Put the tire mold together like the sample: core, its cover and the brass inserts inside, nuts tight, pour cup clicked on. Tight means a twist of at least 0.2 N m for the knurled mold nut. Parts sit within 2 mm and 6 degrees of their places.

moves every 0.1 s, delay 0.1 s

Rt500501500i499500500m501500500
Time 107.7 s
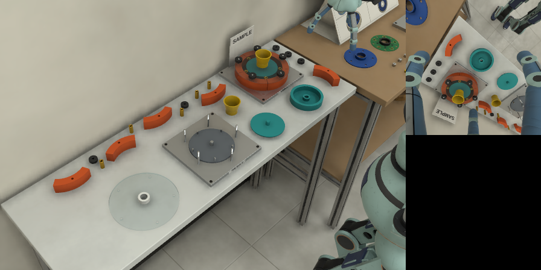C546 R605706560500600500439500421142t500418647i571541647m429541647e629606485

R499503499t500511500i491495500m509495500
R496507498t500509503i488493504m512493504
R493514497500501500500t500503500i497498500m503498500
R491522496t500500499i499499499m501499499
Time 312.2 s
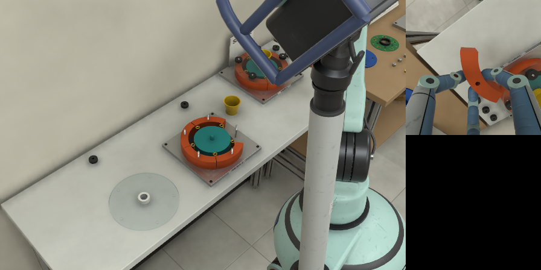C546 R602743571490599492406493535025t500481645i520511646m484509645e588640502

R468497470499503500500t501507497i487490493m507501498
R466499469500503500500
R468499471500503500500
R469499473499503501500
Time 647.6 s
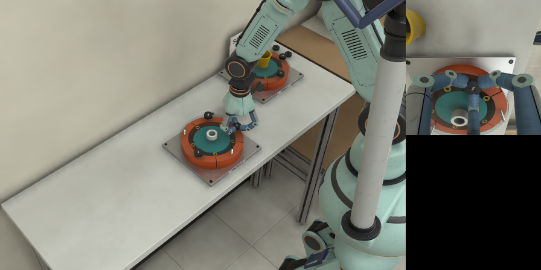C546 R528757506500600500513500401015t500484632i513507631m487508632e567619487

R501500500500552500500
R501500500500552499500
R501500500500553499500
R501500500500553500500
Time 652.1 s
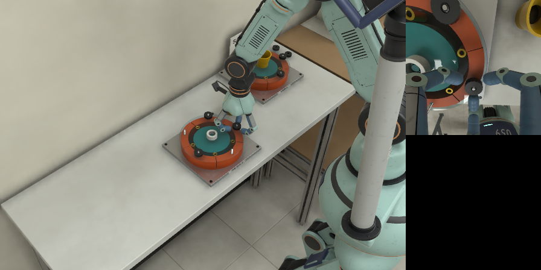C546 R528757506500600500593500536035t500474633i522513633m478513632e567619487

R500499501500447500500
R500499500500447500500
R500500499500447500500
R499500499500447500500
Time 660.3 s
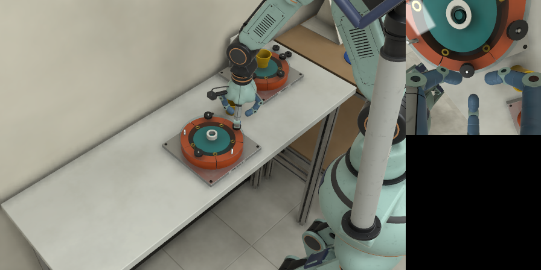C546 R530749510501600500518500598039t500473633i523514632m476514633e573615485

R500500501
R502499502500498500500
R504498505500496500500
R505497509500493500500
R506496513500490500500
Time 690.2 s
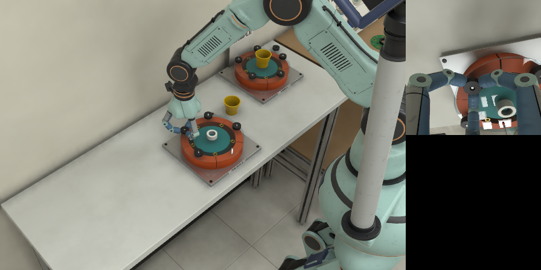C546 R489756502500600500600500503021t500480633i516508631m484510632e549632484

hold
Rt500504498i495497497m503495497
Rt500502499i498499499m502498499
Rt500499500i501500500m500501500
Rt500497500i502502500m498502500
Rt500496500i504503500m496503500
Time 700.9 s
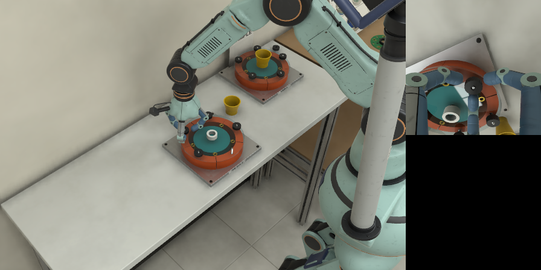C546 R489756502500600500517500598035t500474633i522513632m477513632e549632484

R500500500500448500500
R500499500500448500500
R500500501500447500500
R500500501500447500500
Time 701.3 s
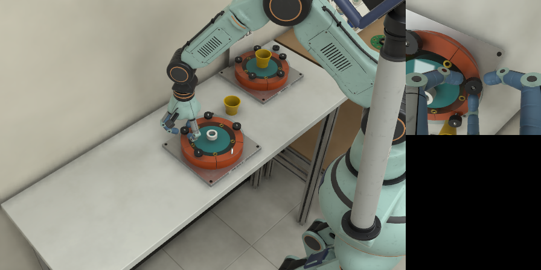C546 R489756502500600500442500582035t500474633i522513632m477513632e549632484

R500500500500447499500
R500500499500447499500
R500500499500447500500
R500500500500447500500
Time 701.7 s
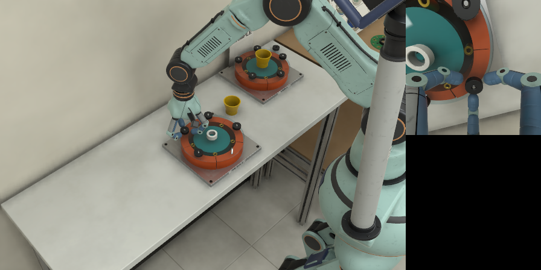C546 R489756502500600500400500506035t500474633i522513632m477513632e549632484

R500500500500447500500
R501500500500447500500
R501500500500447500500
R500500500500448500500
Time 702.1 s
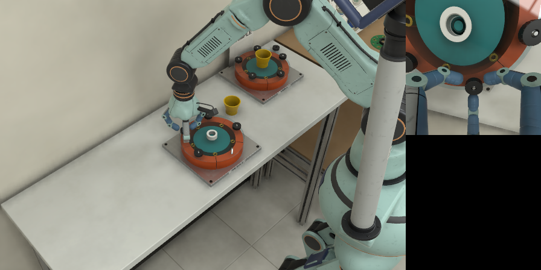C546 R489756502500600500426500433035t500474633i522513632m477513632e549632484

R500500499500448500500
R500500499500447500500
R500500500500447500500
R500500501500448500500
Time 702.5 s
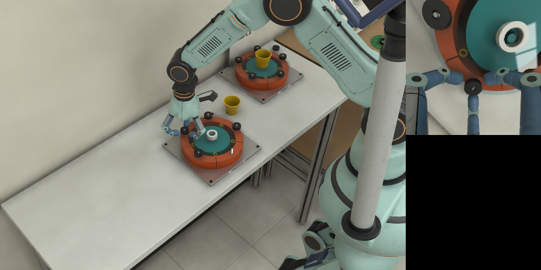C546 R489756501500600500496500400035t500474633i522513632m477513632e549632484

R500500501500449500500
R500500500500457500500
R500500500500467500500
R500500500500481500500
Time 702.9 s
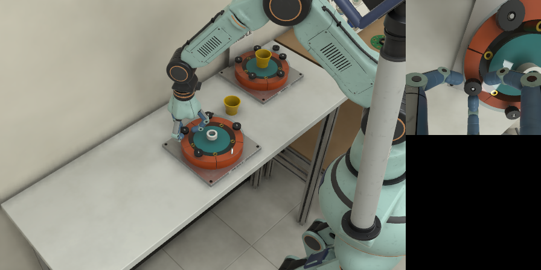C546 R489756502500600500564500423035t500474633i522513632m477513632e549632484

hold
hold
Rt500504500i497498500m503499500
R500500500500500500500t500513500i490494500m510494500
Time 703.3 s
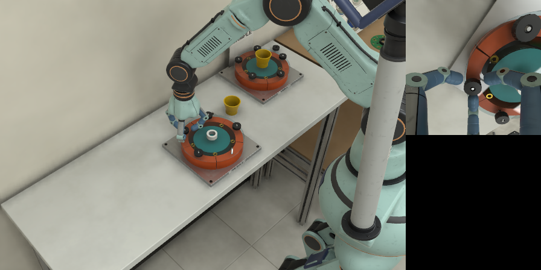C546 R489756502500600500576500435035t500474633i522513632m477513632e549632484

Ri490494500m510494500
Rt500504500i495497500m505497500
Rt500498497i500500498m501499497
Rt500500495i497499495m504497494
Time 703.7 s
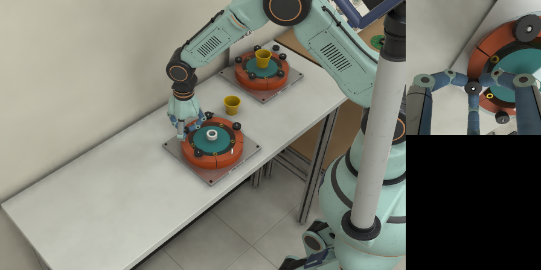C546 R489756502500600500576500435021t500482635i516509634m483510634e549632484

Rt500503496i496498495m506496494
Rm505497496
Rt500505498i495498498m506496497
Rt500504499i496498499m505496498
Rt500503500i498499500m504497499
R501499500500509500500t500503499m504497498
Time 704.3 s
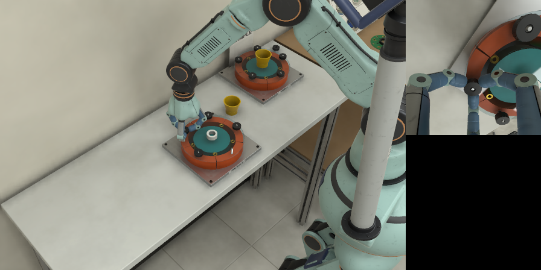C546 R489756502500600500576500435021t500481631i515509631m483510631e549633484

R501500500500520500500i497499498
R500500500500534500500m504496497
R500500500500546500500
R500500500500551500500i497498498m505495496
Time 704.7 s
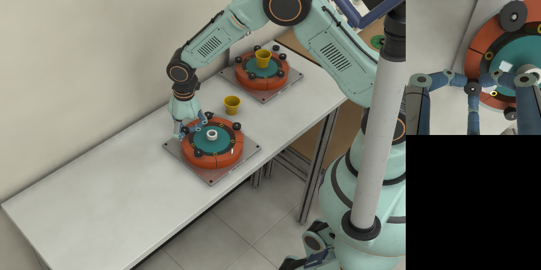C546 R489756502500600500554500416022t500481632i516509632m483510632e549632484

R500500500500552500500t500504498i496498498m506495496
R500500501500553500500i495497497
R500500501500553500500
R500500501500552500500m506494496
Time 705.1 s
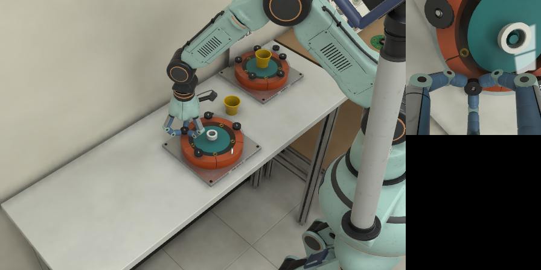C546 R489756501500600500479500402021t500481632i516509632m483510632e549632484

R500500501500553500500
R500500501500553500500
R500500501500553500500
R501500501500553500500
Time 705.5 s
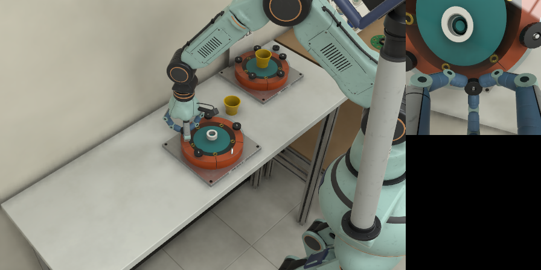C546 R489756501500600500416500446021t500482632i516509632m483510632e549632484

R501500501500552500500
R501500501500553500500
R501500501500553500500
R501500501500553500500
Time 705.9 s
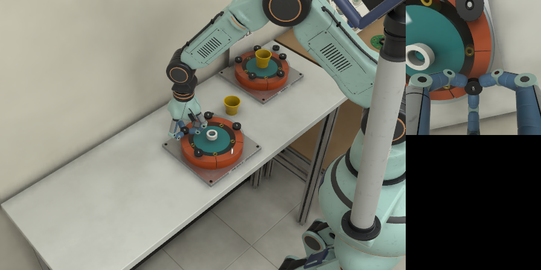C546 R489756501500600501402500522021t500482632i516508632m484510632e549632484

R501500501500553500500
R501500501500552500500
R502500501500553501500
R502500501500553501500
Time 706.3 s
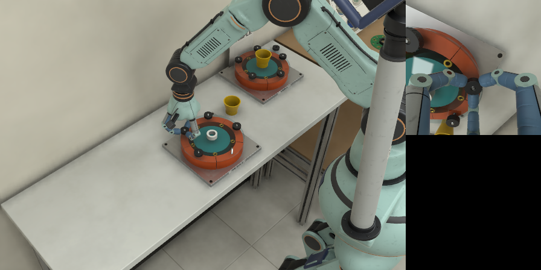C546 R489756501501600500447500585021t500481632i516508632m484509632e548633484

R502500501500553500500
R501500501500553500500
R501500500500553500500
R501499500500552500500
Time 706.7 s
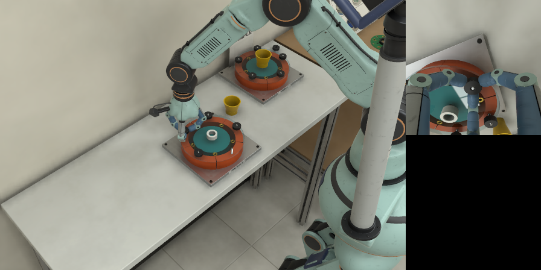C546 R489756502500600500514500599021t500481632i517508632m484509632e549633484

R500499501500552500500
R500500500500553500500t500505497i494499497m504495496
R500500500500552500500
R500500500500544500500
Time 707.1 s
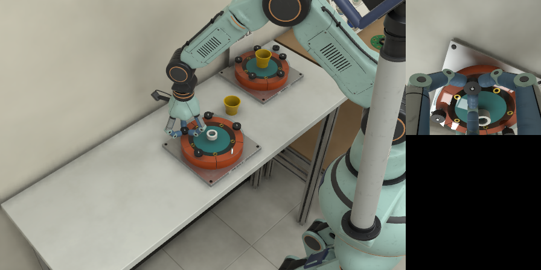C546 R489756502500600500586500552021t500481632i516508632m483508632e549633484

R501499500500532500500
R501499500500519500500
hold
hold
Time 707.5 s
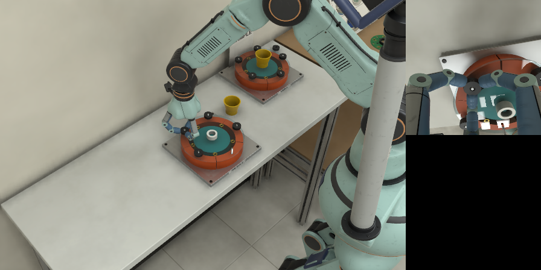C546 R489756502500600500600500504021t500481632i515509631m483508632e549633484

Rt500504498i497497498m505496497
Rt500502499i499499499m502498499
Rt500499500i501500500m499500500
Rt500497500i502502500m498501500
R500500500t500495500i504503500m496502500
Rt500495500i505503500m496504500
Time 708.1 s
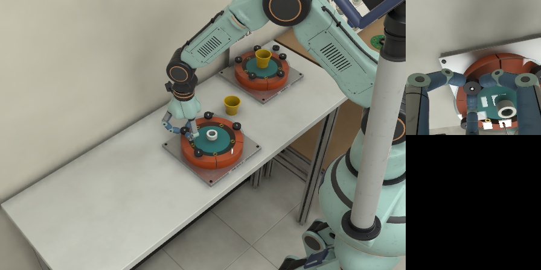C546 R489756502500600500600500503025t500478633i517509632m481509632e549633484

Rt500497500
Ri503502501m499503500
hold
R500500500500491500500
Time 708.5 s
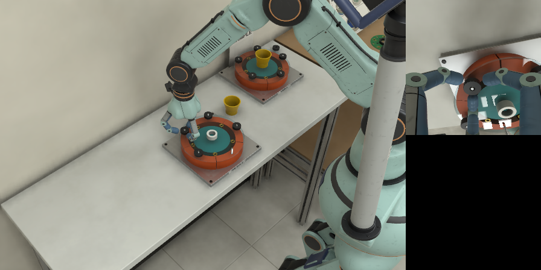C546 R489756502500600500600500503034t500474632i521512632m478512632e549633484

R500500500500480500500
R500499500500466500500
R500499500500455500500
R500500500500449500500
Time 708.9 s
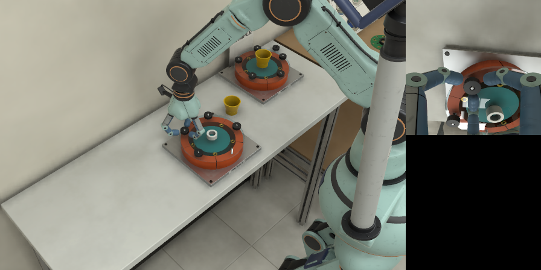C546 R489756502500600500592500540035t500474632i522513633m478513632e549633484

R500501500500447500500
R500501500500447500500
R500500500500448500500
R500500500500447500500
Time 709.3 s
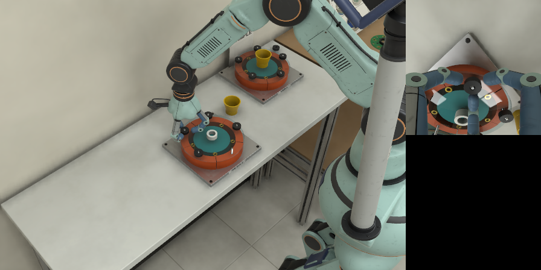C546 R489756502500600500536500593035t500474632i522513633m478513632e549633484

R500500500500447500500
R500500500500447500500
R500500500499447500500
R501500500500448500500
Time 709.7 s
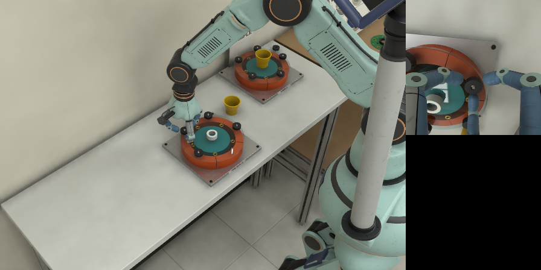C546 R489756502500600500458500591035t500474632i522513633m478513632e549632484

R501500501500448500500
R500499500500447500500
R499500500500447500500
R499500499500447500500
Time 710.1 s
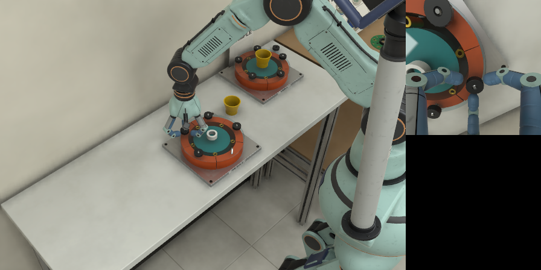C546 R489756502500600500406500534035t500474632i522513633m478513632e549632484

R500500500500448500500
R500500500500447500500
R500501500500448500500
R500500500500447500500
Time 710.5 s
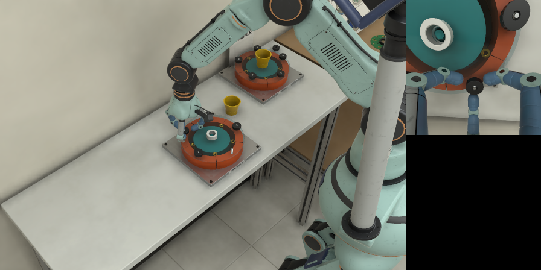C546 R489756502500600500409499458035t500474632i522513633m478513632e549632484

R500499500501447500500
R500499500501447500500
R500500500500447500500
R500500500500448500500
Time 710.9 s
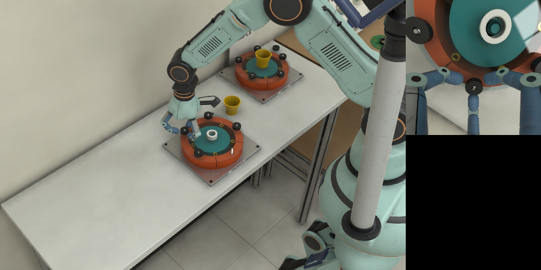C546 R489756502500600500467500406035t500474632i522513633m478513632e549632484

R500500500500447500500
R500500499500448500500
R501501500500448500500
R501501500500455500500
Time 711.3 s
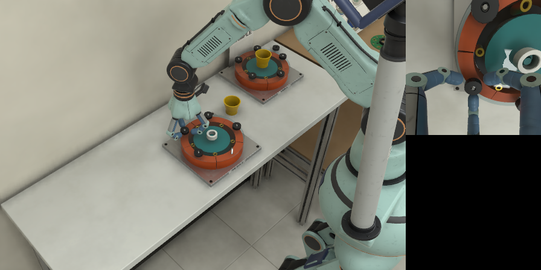C546 R489756502500600500534500406035t500474632i522513633m478513632e549632484

R500500500500467500500
R500500500500481500500
hold
hold
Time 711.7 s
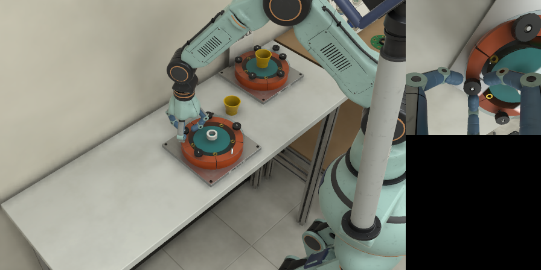C546 R490756502500600500576500435035t500474632i522513633m478513632e549632484

Rt500505500i497498500m503498500
Rt500513500i490494500m510494500
Ri490494500
Rt500501500i498499500m502499500
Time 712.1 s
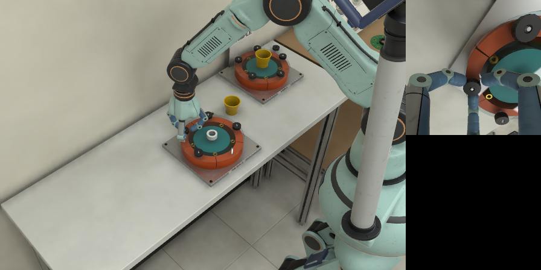C546 R489756502500600500576500435023t500481633i517510633m482510633e549632484

Rt500498497i501500497m501499496
Rt500501495i498498495m504497494
Rt500503496i496497495m506496495
Rt500503498i496498498m505497497
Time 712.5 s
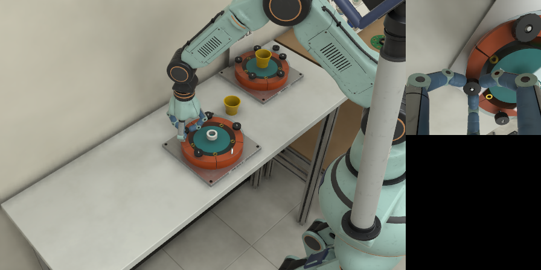C546 R490757502500600500576500435023t500480631i515509631m483510631e549632484

R500499500t500505499i495498499m506496498
Rt500504499i497498499m505497498
Rt500503499i498499499m504497498
R499500500500509500500
R499500500500520500500
R500499500500534500500
